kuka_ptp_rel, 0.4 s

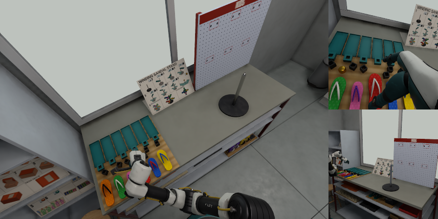R joints 29 6 111 -24 -105 64, 513 -338 205, 33 11 -94, 32 -95 0, 96, tips 15 -12 123, 23 106 124, 6 106 125, -10 40 67, -21 39 59. Torso joints 330. Base. Camera 197 -116 1025, 21 -57 -79, -98 -18 -12

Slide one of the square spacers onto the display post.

PTP_REL {A1 -0.35, A2 -0.08, A3 -5.15, A4 -1.57, A5 3.97, A6 5.92}
GRIP(83.5)
SET_thumb({thumb_x 0.1, thumb_y 11.7, thumb_z 0.9})
SET_index({index_x 0.1, index_y -15.1, index_z 1.0})
SET_middle({middle_x 0.0, middle_y -12.0, middle_z 0.0})
